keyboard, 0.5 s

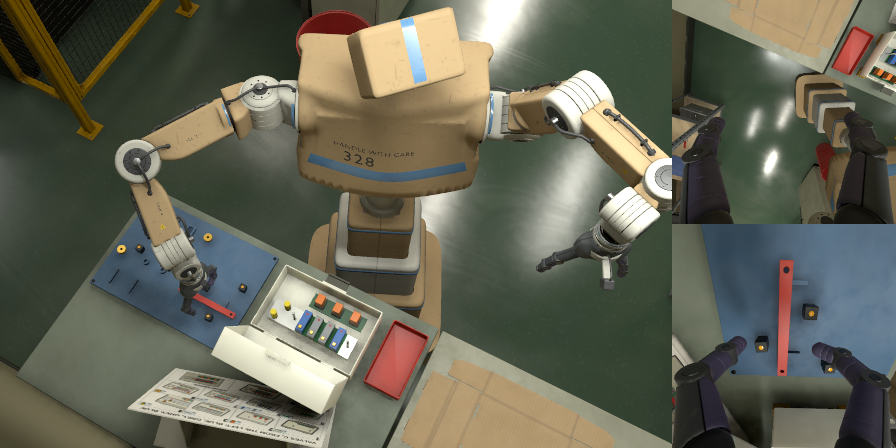R -366 1651 583, 1 100 0, 47 0 88, 70, tips 0 -49 146, 0 37 140. L 447 1201 471, 0 100 0, -100 0 8, 126, tips 0 75 146, 0 -74 147. Base. Camera 1718, -1 90 43, 100 1 0

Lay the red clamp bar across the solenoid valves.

R> f12 x33 thumb 0 17 -16 index 0 -11 -3
